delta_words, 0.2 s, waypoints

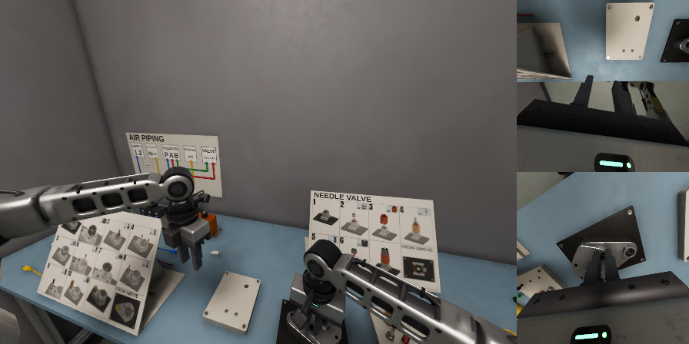R 131 492 274, -1 100 0, -89 -1 46, 9. L -168 350 334, 0 100 0, 87 0 -49, 35. Base. Camera 562, 0 33 94, 100 0 0

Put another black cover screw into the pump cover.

R right 1 cw 49 close 8 L right 0 tipaway 0 close 1 B500500500
